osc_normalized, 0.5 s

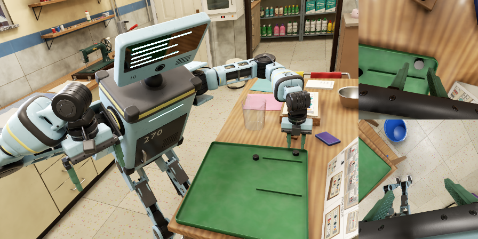R 380 -359 337, 0 0 -100, 0 -100 0, 110. L 491 390 53, 1 0 -100, 89 46 1, 40. Base. Camera 972 -484 757, -73 49 -48, 62 77 -16

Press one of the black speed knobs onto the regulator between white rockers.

[0.000, 0.000, 0.000, 0.000, 0.000, 0.000, -1.00, 0.010, -0.002, -0.173, -0.001, 0.001, -0.012, 0.27, 0.000, 0.000, 0.000]
